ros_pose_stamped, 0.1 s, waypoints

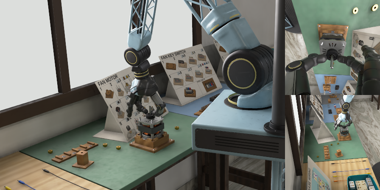R 530 -269 938, -6 -20 -98, 96 -28 0, 29, tips 0 -28 158, 30 97 176, 0 24 160, -30 95 176. Base. Camera -184 1257 1524, 42 -86 -29, -90 -42 -6
pose: {position: {x: 0.5300, y: -0.2691, z: 0.9379}, orientation: {x: 0.795, y: 0.598, z: -0.086, w: 0.064}}
gripper: {position: 0.0291}
thumb: {thumb_x: 0.0000, thumb_y: -0.0285, thumb_z: 0.1583}
index: {index_x: 0.0303, index_y: 0.0970, index_z: 0.1758}
middle: {middle_x: 0.0000, middle_y: 0.0239, middle_z: 0.1598}
ring: {ring_x: -0.0303, ring_y: 0.0946, ring_z: 0.1761}
base: {forward: 0.0000, left: 0.0000, turn_left: 0.000}

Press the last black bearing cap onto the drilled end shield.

pose: {position: {x: 0.5300, y: -0.2691, z: 0.9359}, orientation: {x: 0.794, y: 0.599, z: -0.086, w: 0.059}}
gripper: {position: 0.0147}
thumb: {thumb_x: 0.0000, thumb_y: -0.0217, thumb_z: 0.1549}
index: {index_x: 0.0303, index_y: 0.0968, index_z: 0.1759}
middle: {middle_x: 0.0000, middle_y: 0.0121, middle_z: 0.1547}
ring: {ring_x: -0.0303, ring_y: 0.0956, ring_z: 0.1761}
base: {forward: -0.0001, left: 0.0000, turn_left: 0.000}
